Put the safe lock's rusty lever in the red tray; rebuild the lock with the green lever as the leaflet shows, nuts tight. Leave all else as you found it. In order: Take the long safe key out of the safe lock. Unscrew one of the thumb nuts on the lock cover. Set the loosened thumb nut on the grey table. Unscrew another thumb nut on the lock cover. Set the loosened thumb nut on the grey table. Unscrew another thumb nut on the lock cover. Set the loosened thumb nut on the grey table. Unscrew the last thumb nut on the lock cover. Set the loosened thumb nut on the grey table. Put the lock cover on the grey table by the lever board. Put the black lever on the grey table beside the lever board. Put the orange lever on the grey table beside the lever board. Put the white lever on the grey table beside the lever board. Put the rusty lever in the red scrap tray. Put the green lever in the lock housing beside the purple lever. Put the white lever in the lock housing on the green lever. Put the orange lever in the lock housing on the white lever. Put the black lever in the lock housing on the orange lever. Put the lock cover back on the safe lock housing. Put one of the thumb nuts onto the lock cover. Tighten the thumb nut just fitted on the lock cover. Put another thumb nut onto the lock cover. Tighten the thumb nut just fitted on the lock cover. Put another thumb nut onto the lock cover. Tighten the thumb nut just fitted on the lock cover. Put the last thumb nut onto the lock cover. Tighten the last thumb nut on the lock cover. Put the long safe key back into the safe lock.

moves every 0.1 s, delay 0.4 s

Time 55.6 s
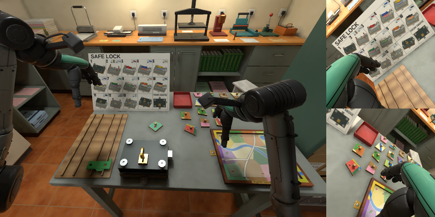C541 R545584322500600500511500599096t515488623i521606624m504606625r487606622l472604602e567601251 L440560340500600500490500401096t515512623i521394624m504394625r487393622l472396602e406579276 E506534

Rr502494469l504483458
Rr500500490l500500480
Rr500500498l500502495
R499500500500499500500t500501500i500499500m500499500r500500499l501501498
R496500499500496500500e504499500
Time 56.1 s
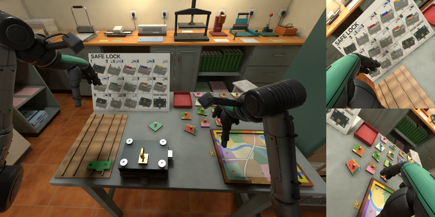C541 R545584322500600500511500599096t515488623i523606624m506606625r490539572l478537572e567601251 L440560340500600500490500401096t515512623i521394624m504394625r487393622l472396602e406579276 E506534

R491500497500493500500i500497501e509498500
R486500496500489500500t500502501i501498501m500497500e513497501
R481501496500486500500t500505501i501496501m500496500e515496502
R478502496500484500500t500504501m501500500e515495503
R476502496500482501500t500514503i499494502m500496501r500500499l500500499e511495503
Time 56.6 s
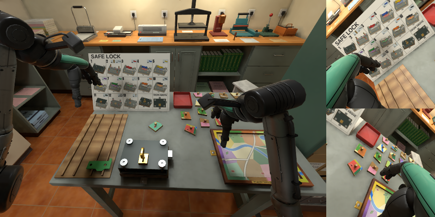C541 R543584321500600500505500600096t515489623i523604625m506605625r490540567l479539560e569601251 L440560340500600500490500401096t515512623i521394624m504394625r487393622l472396602e406579276 E506534

R476501496500482501500t500502500i499500500m500499500e504497502
R476502496500482501500t500503500i500497500m500496500e498499502
R476502495500482501500t500499499i500497499m500496500
R476503495500481500500t500502499i501496498m500492499
R476502495500481500500t500503500m500496500
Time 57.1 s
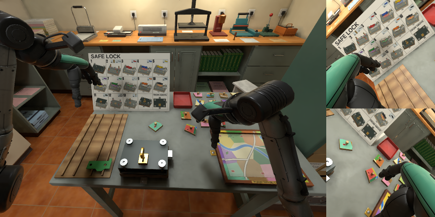C541 R532585319500600500476500597086t515499626i523599627m506601626r490540566l479539559e575599253 L440560340500600500490500401096t515512623i521394624m504394625r487393622l472396602e406579276 E506534

R476502496500482501500t500504500i500494499m500495500
R476501496500482501500t500505500m500495500e503495508
R476502496500482500500i500495500e507492510
R477502496500482500500t500504500i500496500m500495500
R476501496500482501500t500504500i500495500m500495500
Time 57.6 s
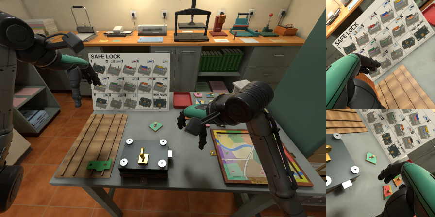C541 R519587317500600500445500584076t515501625i524591625m506594625r490540566l479539559e572598255 L440560340500600500490500401096t515512623i521394624m504394625r487393622l472396602e406579276 E506534

R476501495500482501500t500504500i500496500m500495500e500493511
R476501496500482501500t500507500i500495500m500495500e504490514
R476501496500482500500t500504500i500496500m500495500e500490514
R476501496500482500500t500507500i500495500m500495500e496491513
R475501495500482501500t500504500i500495500m500495500e494491512
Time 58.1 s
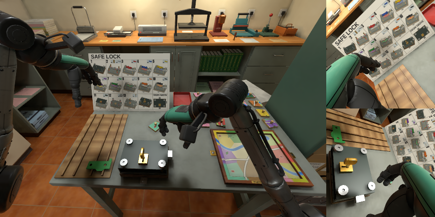C541 R506588315500600500421500561062t515508625i524583625m506585625r490540566l479539559e573594261 L440560340500600500490500401096t515512623i521394624m504394625r487393622l472396602e406579276 E506534

R475502495500482501500t500507500i500495500m500495500e496489514
R475502496500482501500t500504500i500495500m500495500e497486516
R478502497500483500500t500504500i500495500m500495500e498484517
R481501497500485500500t500504500m500495500e498484515
R484501497500488501500t500504500i500497500m500495500e499486512
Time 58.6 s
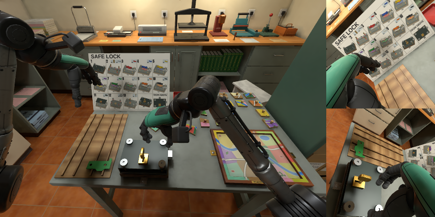C541 R493589313500600500405500531046t515516625i524575625m506578625r490540566l479539559e571589268 L440560340500600500490500401096t515512623i521394624m504394625r487393622l472396602e406579276 E506534

R488501497500491501500t500505500e500489509
R493501498500494501500t501511498i500494499m500495499r500500499l500500499e500493506
R497500499t500501500i500499500m500499500r500500501l500500501e500497503
Rt499499500i500501500r500500501l500500501
hold
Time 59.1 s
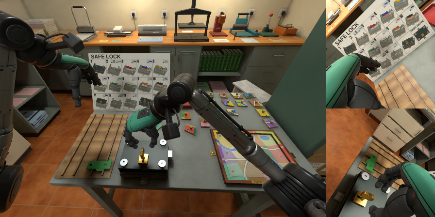C541 R483590311500600500400500506032t515522625i524570625m506570625r490540566l479539559e570581276 L440560340500600500490500401096t515512623i521394624m504394625r487393622l472396602e406579276 E506534

hold
R500504499t500501500i500499500
R500509499t500502500i500498500m500499500
R501512499t501506499m500497500r500500499l500500499
R501511499t500502500m500498500r499500500
R500511498t500505499i500498499m500498499r500500499
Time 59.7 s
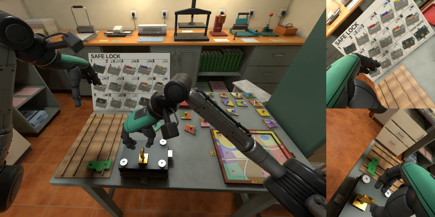C541 R482590311499600500400499504029t515525624i524569625m506569625r490540566l479539560e570581276 L440560340500600500490500401096t515512623i521394624m504394625r487393622l472396602e406579276 E506534

R500511498500500499500t501510497i499494498m500495498r500500497l501500498
R501511499t500499500i500500501m500499500r500501500l501500500
R501510499t500505499i500498500m500497500r500501500l500500499
Rt499494502i501502501m500502501r500500502l500500502
R500502499
